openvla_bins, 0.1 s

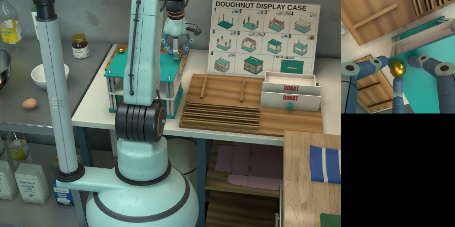R 24 -222 1756, 3 79 61, -90 28 -33, 38, tips 0 -27 147, 23 13 146, -24 13 146. Base. Camera 1088, -3 -79 -61

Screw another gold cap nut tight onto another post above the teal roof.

128 128 128 127 99 105 70 128 128 128 128 128 128 128 128 128 128 128 128
